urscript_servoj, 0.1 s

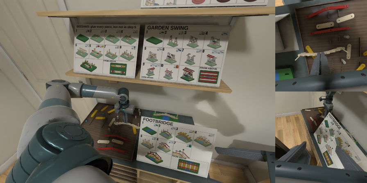R joints 53 44 -41 142 -88 78 -4, 392 -60 344, -1 71 -71, 100 1 0, 113. L joints 40 79 -60 124 -108 79 -105, 415 445 115, 0 0 -100, -50 87 0, 3. Torso joints 827. Base. Head 42 36. Camera 119 60 747, 60 54 -59, 67 -74 0
servoj([0.9165, 0.7755, -0.7120, 2.4838, -1.5297, 1.3589, -0.0631]) # right
rq_move(31) # right
servoj([0.7019, 1.3715, -1.0428, 2.1658, -1.8879, 1.3844, -1.8399]) # left
rq_move(250) # left
set_torso([0.827])
set_base([0.000, 0.000, 0.0000])
set_head([0.7320, 0.6290])

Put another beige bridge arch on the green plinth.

servoj([0.9165, 0.7753, -0.7119, 2.4829, -1.5294, 1.3591, -0.0636]) # right
servoj([0.7085, 1.3589, -1.0401, 2.1533, -1.8856, 1.3942, -1.8439]) # left
rq_move(255) # left
set_base([0.000, 0.000, -0.0004])
